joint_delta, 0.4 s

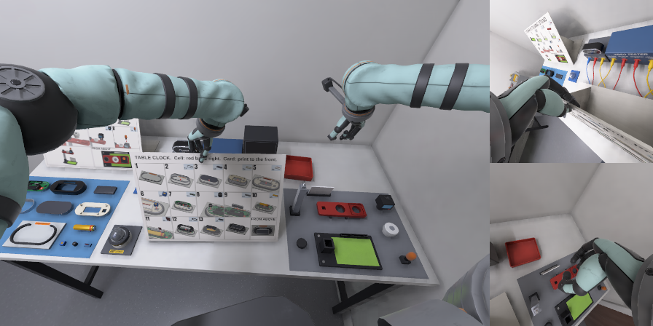R joints 84 86 -88 109 106 -95 156, 459 -383 1090, 9 32 -94, 17 -94 -30, 11, tips 15 22 90, 15 56 92, 6 36 62. L joints 108 13 -106 65 128 -101 147, 504 -21 1063, -21 -5 -98, -66 -73 18, 0, tips 0 -45 99, 16 -36 100, 5 -51 107. Torso joints 356. Base. Head -14 46. Camera 88 -23 1486, 65 -17 -74, -25 -97 1

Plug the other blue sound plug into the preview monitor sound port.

R500500500500500500500499t500500500i500500500m500500500 L491485503462512486479500t515486494i501502500m499512494 B500500500
